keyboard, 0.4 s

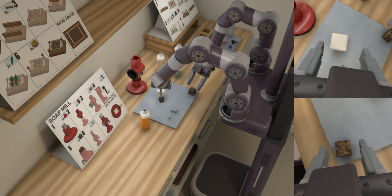R 258 1243 1367, -44 77 -47, -72 0 69, 62. L 73 1172 1288, 10 76 64, 99 0 -16, 72. Base. Camera 1307, 0 70 71, 100 1 0

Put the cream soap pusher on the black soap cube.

R> a6 f14 s6 e1
